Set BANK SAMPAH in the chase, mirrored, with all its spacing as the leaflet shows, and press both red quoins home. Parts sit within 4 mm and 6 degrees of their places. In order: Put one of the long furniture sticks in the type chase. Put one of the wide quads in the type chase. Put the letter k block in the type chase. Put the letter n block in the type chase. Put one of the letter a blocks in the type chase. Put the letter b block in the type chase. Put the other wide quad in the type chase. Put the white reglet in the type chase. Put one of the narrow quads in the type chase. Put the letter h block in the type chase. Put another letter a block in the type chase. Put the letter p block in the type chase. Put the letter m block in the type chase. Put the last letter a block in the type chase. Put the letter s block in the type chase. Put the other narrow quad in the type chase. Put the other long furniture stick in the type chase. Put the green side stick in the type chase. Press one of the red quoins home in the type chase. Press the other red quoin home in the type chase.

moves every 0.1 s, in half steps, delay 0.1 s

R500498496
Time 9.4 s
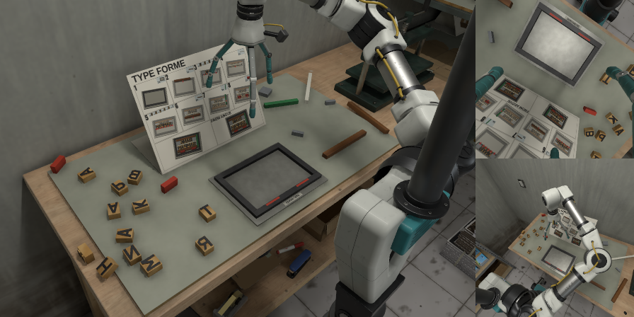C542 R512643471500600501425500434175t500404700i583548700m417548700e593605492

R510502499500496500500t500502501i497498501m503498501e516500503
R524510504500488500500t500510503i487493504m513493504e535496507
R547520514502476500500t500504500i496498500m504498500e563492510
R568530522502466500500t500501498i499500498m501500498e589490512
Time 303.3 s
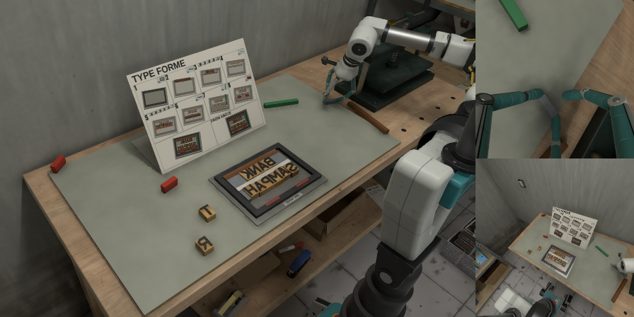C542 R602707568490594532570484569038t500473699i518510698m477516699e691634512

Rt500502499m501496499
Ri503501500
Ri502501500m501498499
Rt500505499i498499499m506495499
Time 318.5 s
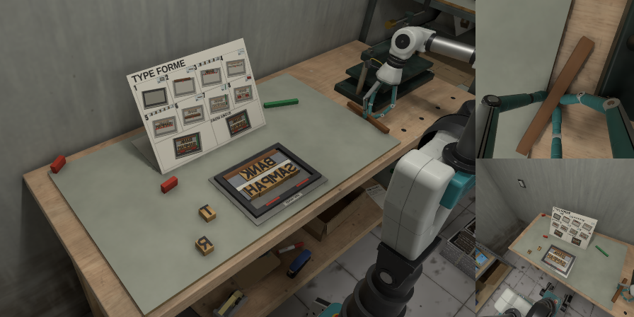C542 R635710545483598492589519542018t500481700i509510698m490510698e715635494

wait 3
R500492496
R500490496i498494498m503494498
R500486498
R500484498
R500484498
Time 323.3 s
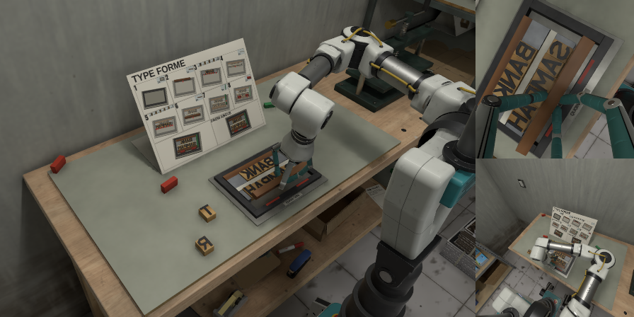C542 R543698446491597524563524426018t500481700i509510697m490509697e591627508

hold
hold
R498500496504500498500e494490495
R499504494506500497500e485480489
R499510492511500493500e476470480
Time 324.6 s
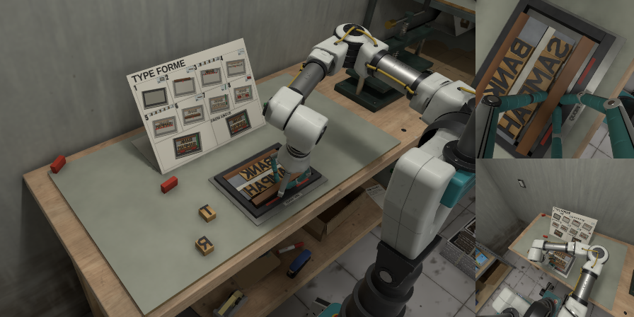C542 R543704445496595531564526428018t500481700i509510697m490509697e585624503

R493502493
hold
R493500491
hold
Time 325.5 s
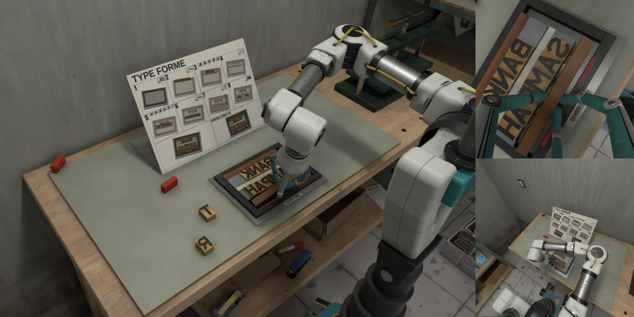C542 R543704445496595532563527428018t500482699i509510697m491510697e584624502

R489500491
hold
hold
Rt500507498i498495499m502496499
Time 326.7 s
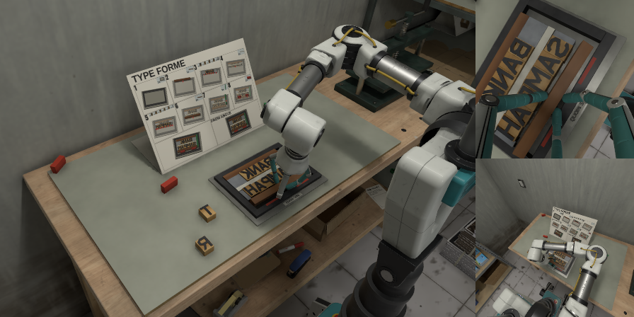C542 R543704445497595532563527427026t500480698i516513698m486511697e583624501

Rt500485501i507501501m484506502
Rt500484502m486508503
Rt500489502m488508503
Rm490509503
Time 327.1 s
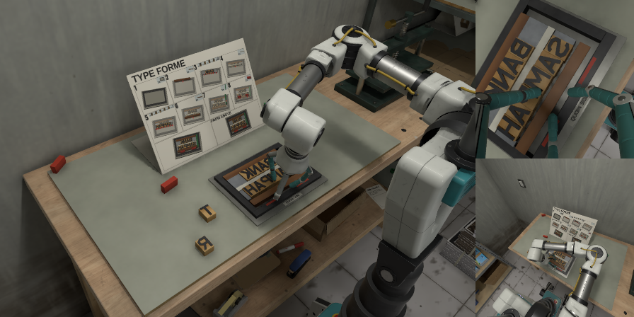C542 R543704445496595532563527427047t500468699i526515699m475510698e583624501

Rt500494501m490510503
Rt500496500m491511503
Rt500498500m491512503
Rt500499500m491512503
Rt500500501m491513503
Rt500501500
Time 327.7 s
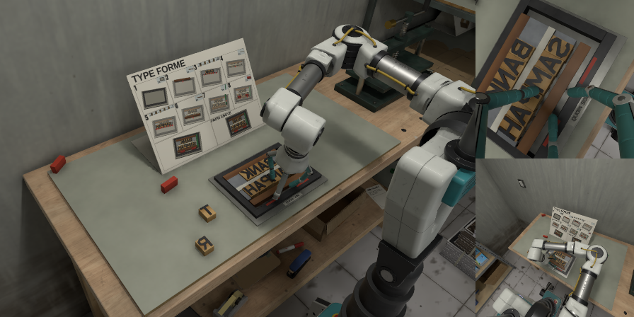C542 R543704445496595532562527427049t500466700i526515699m474512699e583624501

Rt500501500m491513503
Rt500502500m491514503
Rt500502500
Rt500503500m492514503
Rm492514503
Rm492514503
Rt500503499m492515503
Rt500504499
hold
Rt500504499
hold
Rt500505499m492515502
R495506487498494500500t500500499i503502500m488517502
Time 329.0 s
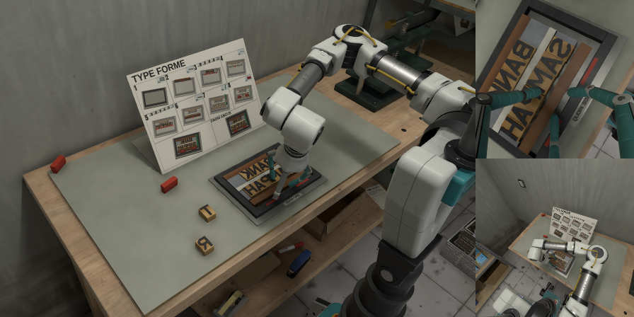C542 R542704446496595532562527426048t500469700i526515699m474514700e583624502

R497504488498492504500m487518501
R497502490495492510500t500497499i505503500m485519501
R499498492493490515500t500490500i508504501m478523501
R499496492490490517500t500493500i504502500m482521501
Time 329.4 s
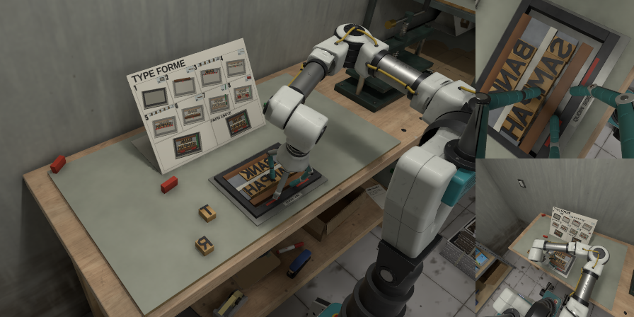C542 R542704446492595530562528427053t500468698i530517699m472516699e585624503

R499496494490490517500t500487501i506503500m478524500
R499498494493490513500t500491501i502501500m483521500
R499498492495492512500t500485501i506504500m480523499
Rt500485500i506504500m482518499
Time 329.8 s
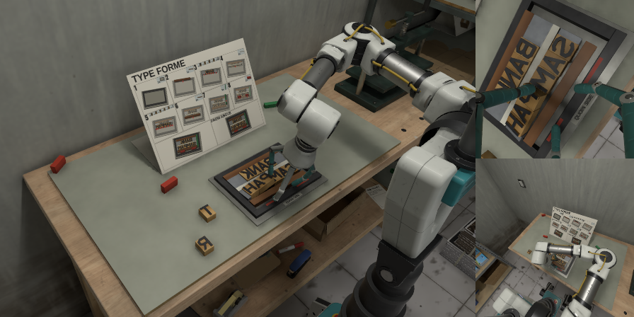C542 R542702446482595525561531427078t500458699i536521699m457529699e591624507

R495504493498496504500t500487500m487511499
R498504498t500501500m494506500
Rt500506500m501500501
Rt500506500m510488501
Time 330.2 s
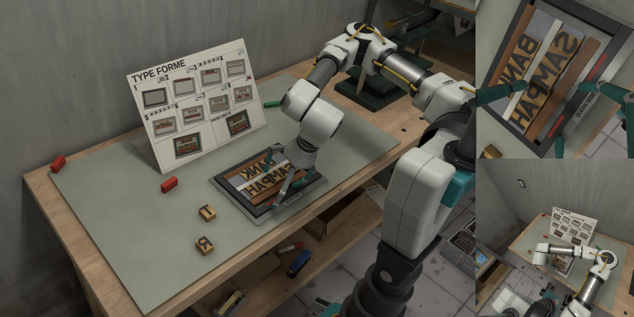C542 R541703445479595523562531428102t500447699i542524699m443543698e593625509

Rm515487501
Rm516485501
Rm516484500
R497498506502504500500m515483500
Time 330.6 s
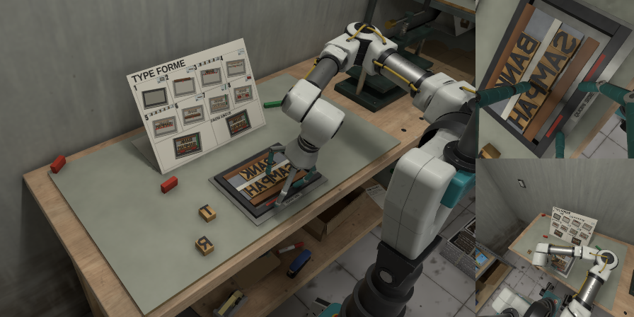C542 R542703445479595523563531428094t500450699i542524699m452539699e594625509

R497498508m515482499
R497498512m515480499
R497498516m516477499
R494500518m516474499
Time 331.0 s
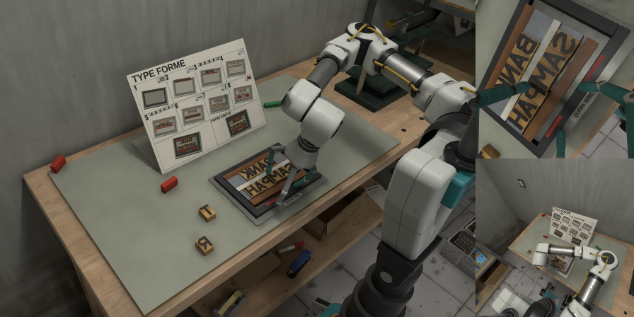C542 R542703445480595523563530428092t500450699i542524699m455539699e594625509

R492500519m517472499
R490502519m518469498
R488504519m519466498
R488506521m520463497
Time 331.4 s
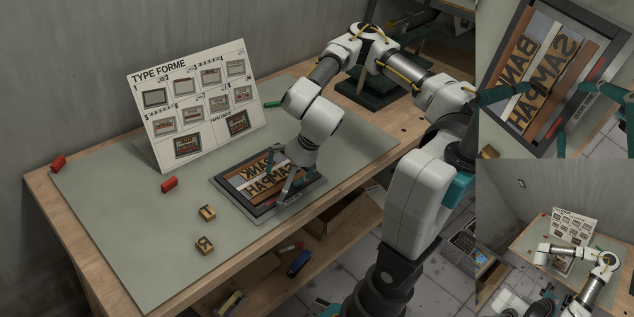C542 R542703446480596522563530429093t500450699i542524699m454540699e596625510

R486506523506508503500m521461497
R484508525m522458496
R484508525m523456495
R484508525m524454494
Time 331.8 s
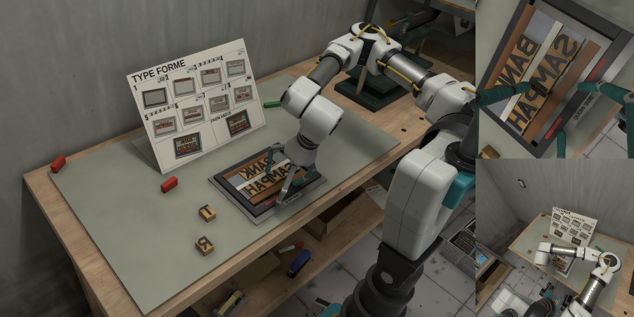C542 R542703446480596521564529429093t500450699i541524699m454540699e597626511

R484506523i501501501m524452494
R486506523m525451493
Ri502503501m525449492
Rm525447491
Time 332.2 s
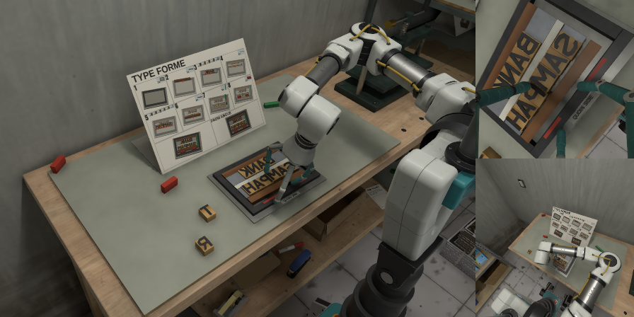C542 R541703447480596521564529429090t500450699i542522699m457538699e597626511

Rm524447491
Ri502505501
Ri502506501
Ri502507501
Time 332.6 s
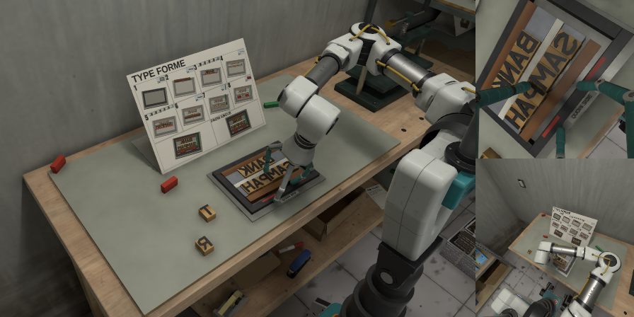C542 R541703447480596522564529429087t500450699i542521699m460535699e597626511

hold
Ri502508501
Ri502509501
R493504513
R497502510i502510501
R499498506506510505500i502510502
R500492504506514505500i503511501m520451490
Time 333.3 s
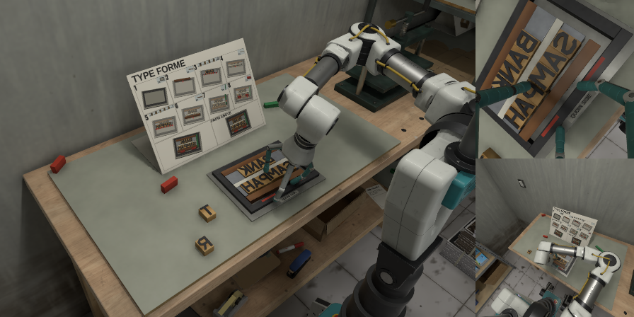C542 R541703447480596522564530429086t500450699i542522699m460533699e597626511

R497486506505518507500i503511501m520451490
R495486512505520507500m518452490
R497490508504514504500i501499500m488511504
R497496508i499494500m478531509
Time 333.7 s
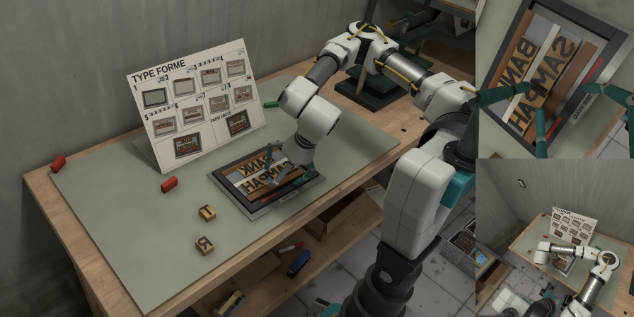C542 R541702449480595526558532425074t500451699i544533700m479484690e595624510

R493502511502504502500i498493499m480530507
R493506513m493521502
R495504514
R497504510i500499500
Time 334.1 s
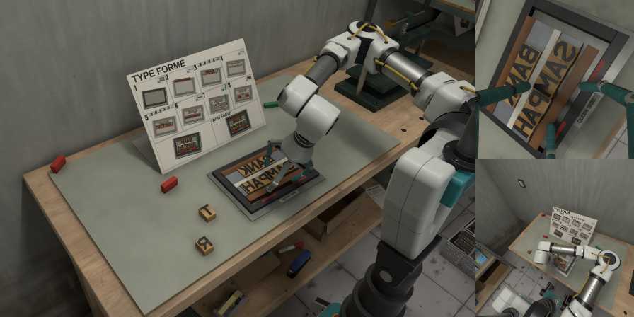C542 R540702451480594527555534423085t500451699i542525699m457519699e596624510

R497502508
hold
hold
hold
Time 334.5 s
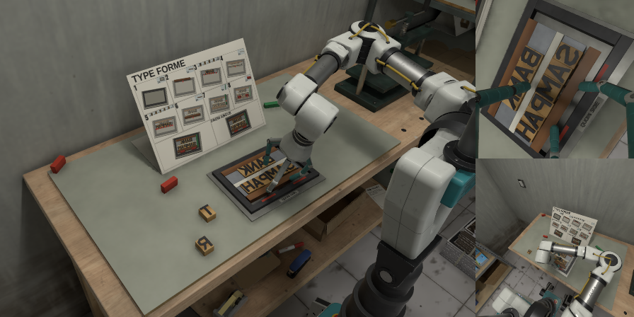C542 R539702453480594527555534423086t500451699i542525699m457524699e597625511

hold
Rm500501501
R500502496500498498500
R503504494498496496500
R503504492498494496500
R503508494m500502501
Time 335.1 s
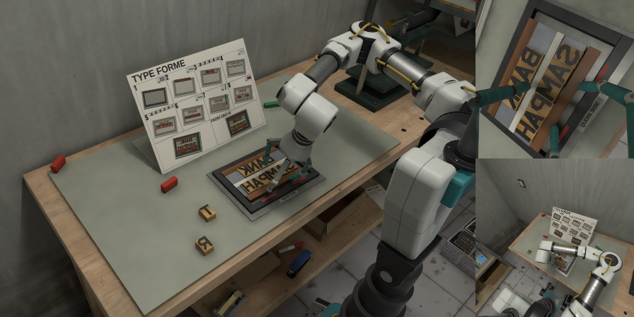C542 R539702453480594526555533424085t500451699i543524699m458523699e597625511

R502510496
R500510498m500503501
R498512500m500504501
R496512502m499505501
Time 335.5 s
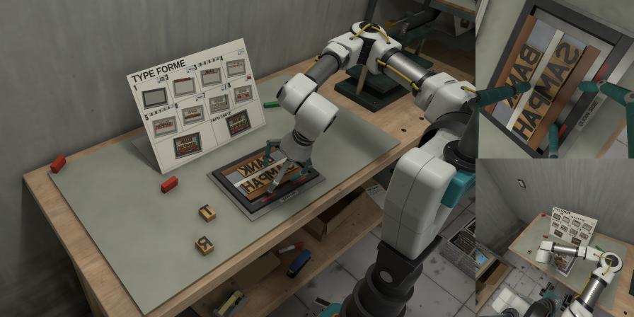C542 R540703452480595525557532424084t500451699i543524699m458521699e598625512

R494512503m499506501
R494512503m498507502
R494512503
R494512503m497506503
